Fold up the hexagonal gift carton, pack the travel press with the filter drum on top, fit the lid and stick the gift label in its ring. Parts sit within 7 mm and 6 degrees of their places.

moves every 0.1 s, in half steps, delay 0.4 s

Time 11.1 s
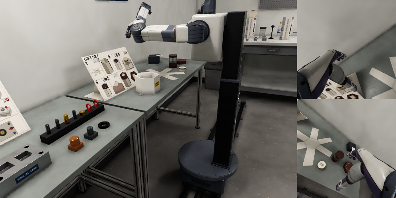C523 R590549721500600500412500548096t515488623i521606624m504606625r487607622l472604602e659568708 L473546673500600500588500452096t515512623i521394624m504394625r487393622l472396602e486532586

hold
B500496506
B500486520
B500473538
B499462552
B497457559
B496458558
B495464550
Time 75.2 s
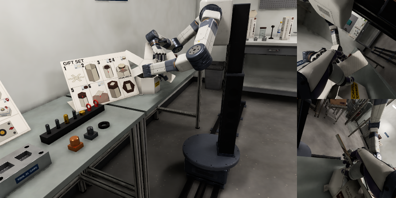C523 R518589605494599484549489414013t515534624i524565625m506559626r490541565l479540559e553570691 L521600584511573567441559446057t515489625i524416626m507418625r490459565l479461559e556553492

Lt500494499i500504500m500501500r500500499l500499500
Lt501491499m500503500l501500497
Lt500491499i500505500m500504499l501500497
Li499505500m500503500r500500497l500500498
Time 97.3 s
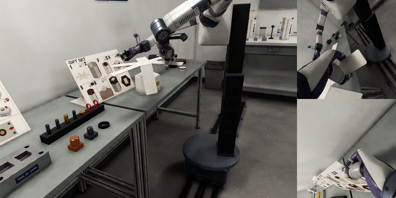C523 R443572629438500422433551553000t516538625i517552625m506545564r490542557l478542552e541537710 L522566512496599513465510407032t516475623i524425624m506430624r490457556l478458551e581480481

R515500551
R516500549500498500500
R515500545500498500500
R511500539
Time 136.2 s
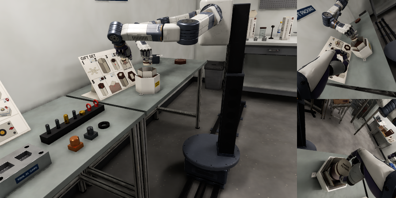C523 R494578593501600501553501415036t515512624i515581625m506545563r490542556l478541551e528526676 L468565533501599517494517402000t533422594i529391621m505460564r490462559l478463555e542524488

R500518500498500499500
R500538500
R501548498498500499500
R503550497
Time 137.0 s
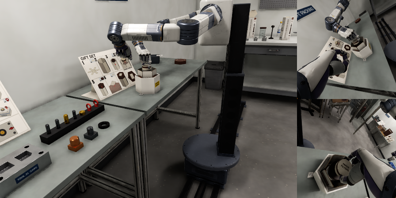C523 R493586591500600499552499415036t515512624i515581625m506545563r490542556l478541551e529530672 L468565533501599517494517402000t533422594i529391621m505460564r490462559l478463555e542524488

R502510501
hold
R499504502
hold
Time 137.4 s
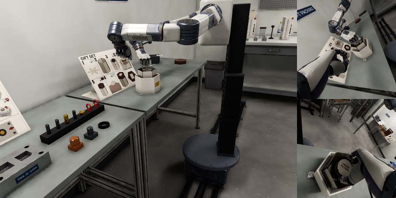C523 R493592591500600499552499415036t515512624i515581625m506545563r490542556l478541551e530533671 L468565533501599517494517402000t533422594i529391621m505460564r490462559l478463555e542524488

R500504500501500498500t501511499i500489499
Rt500504500i500496500
Rt500499500i500501500
Rt500497500i501503500
Rt500495500i500505500
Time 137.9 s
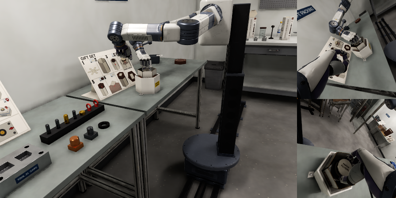C523 R493593591500600499552499415036t515513624i515581625m506545563r490543556l478542551e530534671 L468565533501599517494517402000t533422594i529391621m505460564r490462559l478463555e542524488

Rt500493500i500507500m500499505r500498504l501498503
Rt500495500i500505500m500500506r500499504l500499503
R500498500i500502500m500500506r500498507l500499504
R500494500m500500506l500499502
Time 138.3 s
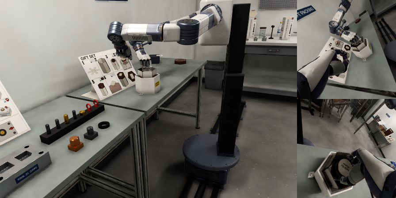C523 R493593591501600499552499415039t515510624i515584625m506545563r490543556l478542551e530534671 L468565533501599517494517402000t533422594i529391621m505460564r490462559l478463555e542524488

R499476502m500499505r500500504l501497504
R502454507500498500500t500501500m500499504r500500502l501498503
R513442531500494500500r500500502l501499504
R523444560500492500500m500500501r500500502l500500502
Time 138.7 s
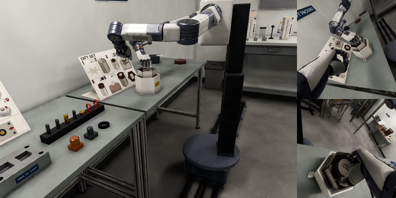C523 R493593591501600499552499415047t515504624i515589625m506545569r490541561l478541554e530534671 L468565533501599517494517402000t533422594i529391621m505460564r490462559l478463555e542524488

R532464584500492500500r500500502
R539484596500490500500
R540498599501488498500
R541502597501486498500
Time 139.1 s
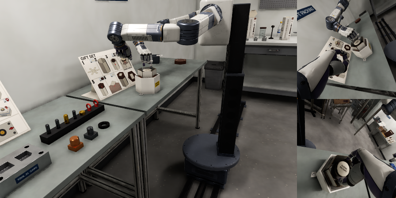C523 R495583596500600499554499416046t515505624i515589625m506543574r490541565l479538559e529530675 L468565532501598517494517402000t533422594i529391621m505460564r490462559l478463555e542524488

R543506597501486498500
R545512598501488498500
R543516597501488498500
R543518597501486498500
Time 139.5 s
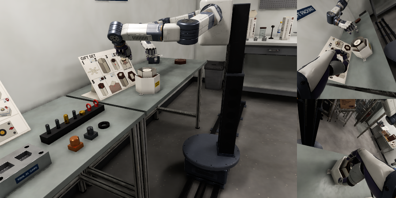C523 R503580616500600499561500420046t515505624i515589625m506544574r490541566l478538559e532528696 L468565533501599517494517402000t533422594i529391621m505460564r490462559l478463555e542524488

R541520595501486498500
R543520595501488498500
R543518597501488498500
R542516599501486498500
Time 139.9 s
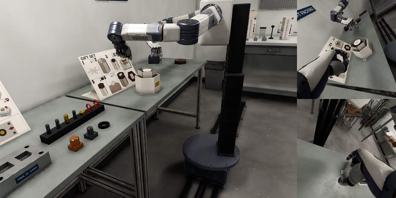C523 R512582637500600499568500427046t515505624i515589625m506544574r490541566l478538559e541528714 L468565533501599517494517402000t533422594i529391621m505460564r490462559l478463555e542524488

R540518601501486498500
R540518601501488498500
R538518600501488498500
R540518601501486498500
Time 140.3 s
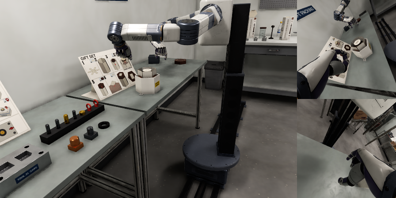C523 R522586658500600499575499433046t515505624i515589625m506544574r490541566l478538559e553529729 L468565533501599517494517402000t533422594i529391621m505460564r490462559l478463555e542524488

R539518596501486498500
R539518596500488500500
R538516598502488501500
R539516602503488499500
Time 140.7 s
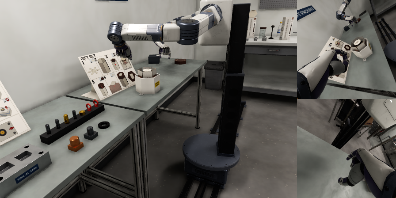C523 R530590680501600499581498441046t515505624i515589625m506544574r490541566l478538559e567528740 L468565533501599517494517402000t533422594i529391621m505460564r490462559l478463555e542524488

R540518601501488498500
R540520599500488500500e553484519
R540520599502486501500
R540520599502486501500
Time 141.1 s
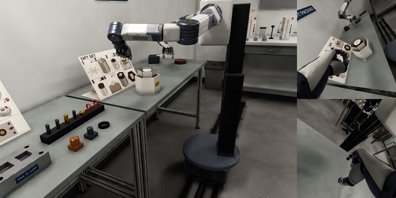C523 R539594701501600499586499449046t515505624i515589625m506544574r490541566l478538559e581527748 L468565533501599517494517402000t533422594i529391621m505460564r490462559l478463555e542524488

R544520600501488498500
R544522600501488498500
R543520597503488499500
R543518597502486501500
